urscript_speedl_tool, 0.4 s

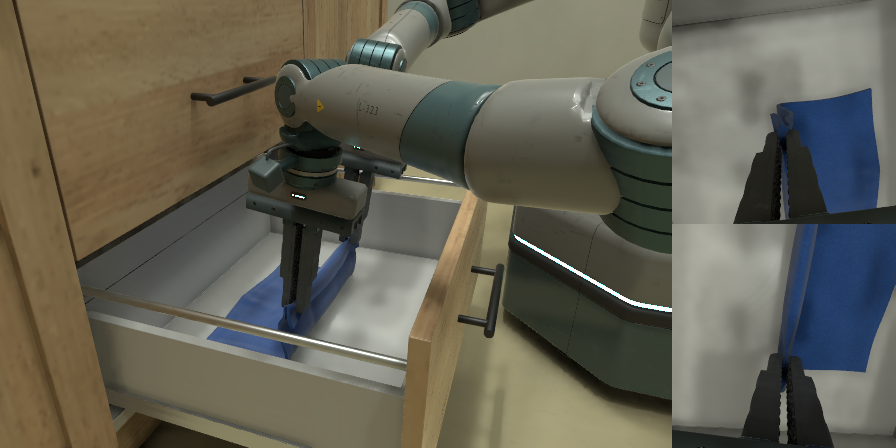R 23 360 746, -12 99 4, -93 -13 34, 7. L -51 360 559, -12 99 5, -93 -13 34, 7. Camera 558, 0 42 91, 100 0 0

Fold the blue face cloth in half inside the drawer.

speedl(in_tool([0.001, 0.009, -0.003, -0.03, -0.01, 0.00]), a=5) # right
rq_move(242) # right
speedl(in_tool([0.000, 0.009, -0.003, -0.02, 0.00, 0.00]), a=5) # left
rq_move(242) # left
